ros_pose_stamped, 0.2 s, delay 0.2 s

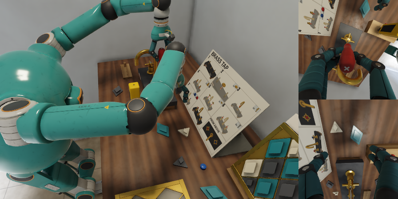R 557 -78 151, 0 0 -100, -100 -1 0, 104, tips 0 -61 146, 12 60 147, -12 60 147. L 550 90 277, 1 0 -100, -96 -30 -1, 17, tips 0 17 145, 12 -18 146, -12 -15 145. Base. Camera 342 -656 692, 15 74 -65, 98 -21 -2
right_pose: {position: {x: 0.5566, y: -0.0782, z: 0.1508}, orientation: {x: -0.711, y: 0.703, z: 0.000, w: 0.000}}
right_gripper: {position: 0.1036}
right_thumb: {thumb_x: 0.0000, thumb_y: -0.0606, thumb_z: 0.1459}
right_index: {index_x: 0.0115, index_y: 0.0602, index_z: 0.1466}
right_middle: {middle_x: -0.0115, middle_y: 0.0600, middle_z: 0.1469}
left_pose: {position: {x: 0.5505, y: 0.0899, z: 0.2767}, orientation: {x: -0.805, y: 0.593, z: -0.004, w: 0.002}}
left_gripper: {position: 0.0169}
left_thumb: {thumb_x: 0.0000, thumb_y: 0.0172, thumb_z: 0.1448}
left_index: {index_x: 0.0115, index_y: -0.0185, index_z: 0.1462}
left_middle: {middle_x: -0.0115, middle_y: -0.0152, middle_z: 0.1453}
base: {forward: 0.0000, left: 0.0000, turn_left: 0.000}

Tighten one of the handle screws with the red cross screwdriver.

right_pose: {position: {x: 0.5569, y: -0.0783, z: 0.1507}, orientation: {x: -0.711, y: 0.704, z: 0.000, w: 0.000}}
right_thumb: {thumb_x: 0.0000, thumb_y: -0.0608, thumb_z: 0.1459}
right_index: {index_x: 0.0115, index_y: 0.0598, index_z: 0.1462}
right_middle: {middle_x: -0.0115, middle_y: 0.0602, middle_z: 0.1461}
left_pose: {position: {x: 0.5500, y: 0.0907, z: 0.2728}, orientation: {x: -0.528, y: 0.849, z: 0.000, w: 0.002}}
left_gripper: {position: 0.0023}
left_thumb: {thumb_x: 0.0000, thumb_y: -0.0078, thumb_z: 0.1329}
left_index: {index_x: 0.0115, index_y: 0.0064, index_z: 0.1354}
left_middle: {middle_x: -0.0115, middle_y: 0.0006, middle_z: 0.1392}
base: {forward: 0.0000, left: -0.0001, turn_left: 0.001}
